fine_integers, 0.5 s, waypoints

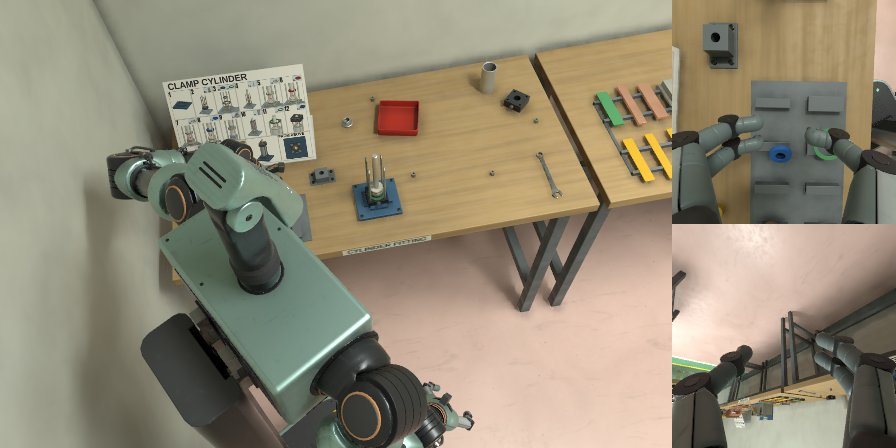R 283 -207 946, 52 12 -85, -23 97 0, 70, tips 0 -44 145, 12 43 147, -12 43 147. L 337 532 936, 30 -16 -94, -53 -85 -2, 40, tips 0 29 130, 12 -28 131, -12 -28 131. Base. Camera -69 -425 2317, 28 47 -84, 77 -63 -9
28315,-20699,94642,-2980,25700,800,6973,0,-4412,14543,1152,4284,14655,-1151,4260,14669,33725,53213,93620,29066,-8428,5154,3993,0,2924,12977,1152,-2763,13080,-1151,-2795,13057,0,0,0

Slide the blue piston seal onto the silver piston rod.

28291,-20711,94650,-2976,25708,807,6963,0,-4340,14513,1151,4262,14656,-1152,4252,14671,27627,56964,89592,28158,-8318,8169,4019,0,2918,12979,1151,-2772,13071,-1152,-2804,13048,7,-4,-1
